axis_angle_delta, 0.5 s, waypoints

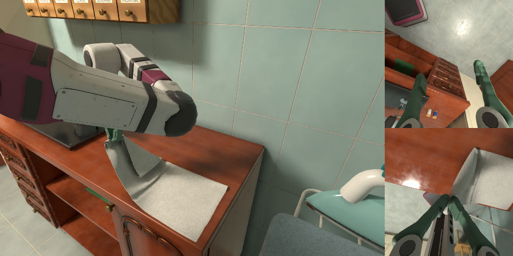R 310 -326 152, 1 2 -100, -71 -71 -2, 2. L 532 383 209, 0 0 -100, 0 100 0, 100. Camera -233 -418 465, 85 -20 -49, -23 -97 1

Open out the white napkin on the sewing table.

right position: 4.4 5.7 -6.9; rotation: 0.71 -0.71 0.01 5.6; gripper: 0.0
left position: 0.0 0.0 0.0; rotation: -0.94 0.34 -0.01 0.1
